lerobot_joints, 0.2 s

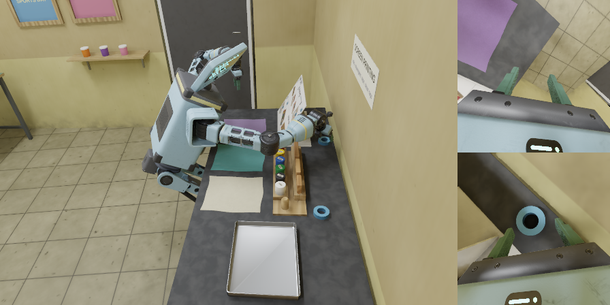R joints 112 40 -71 64 84 -66 -13, 733 -295 50, 42 29 -86, 56 -83 0, 83. L joints 155 66 -98 123 -68 100 -121, 402 301 183, 0 0 -100, 0 100 0, 60. Torso joints 310. Base. Camera -110 -1704 1112, 16 80 -58, 96 -26 -9
{"right_j1.pos": 112.4, "right_j2.pos": 39.7, "right_j3.pos": -71.5, "right_j4.pos": 63.8, "right_j5.pos": 84.3, "right_j6.pos": -66.4, "right_j7.pos": -13.4, "right_grip.pos": 76, "left_j1.pos": 155.1, "left_j2.pos": 65.6, "left_j3.pos": -98.4, "left_j4.pos": 123.3, "left_j5.pos": -67.8, "left_j6.pos": 100.0, "left_j7.pos": -121.2, "left_grip.pos": 54, "t1.pos": 310.2, "forward.pos": 0.0, "left.pos": 0.0, "turn_left.pos": 0.0}

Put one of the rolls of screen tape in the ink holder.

{"right_j1.pos": 112.2, "right_j2.pos": 38.9, "right_j3.pos": -71.6, "right_j4.pos": 63.1, "right_j5.pos": 83.9, "right_j6.pos": -66.0, "right_j7.pos": -13.3, "right_grip.pos": 76, "left_j1.pos": 155.1, "left_j2.pos": 65.6, "left_j3.pos": -98.4, "left_j4.pos": 123.3, "left_j5.pos": -67.8, "left_j6.pos": 100.0, "left_j7.pos": -121.2, "left_grip.pos": 54, "t1.pos": 310.2, "forward.pos": -0.1, "left.pos": 0.1, "turn_left.pos": 0.0}
